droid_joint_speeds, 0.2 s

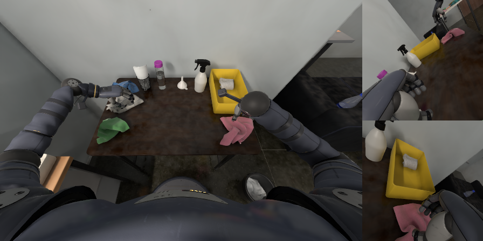R joints 31 48 -39 134 23 -112 80, 448 -257 837, 1 0 -100, 84 -54 1, 37, tips 15 21 124, 21 73 125, 4 74 125, -12 73 122, -27 75 109. L joints 32 52 -27 82 107 -70 -68, 545 291 803, 10 -30 -95, -33 89 -32, 40, tips 15 -19 124, 21 -75 126, 4 -75 126, -13 -75 121, -27 -77 109. Torso joints 604. Base. Head 0 57. Camera 120 0 1301, 54 0 -84, 0 -100 0

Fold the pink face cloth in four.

[0.70, 0.31, -1.23, 0.21, 0.34, -0.24, 1.46, 0.67, -0.001, 0.020, -0.003, 0.000, -0.007, 0.000, 0.000, -0.006, -0.003, 0.000, 0.000, 0.000, 0.000, 0.000, 0.000, 0.01, 0.00, 0.00, 0.00, 0.00, 0.00, 0.01, 0.58, 0.000, 0.000, 0.000, 0.000, 0.000, 0.000, 0.000, 0.000, 0.000, 0.000, 0.000, 0.000, 0.000, 0.000, 0.000, -0.003, 0.000, 0.000, 0.00, 0.00, 0.00]
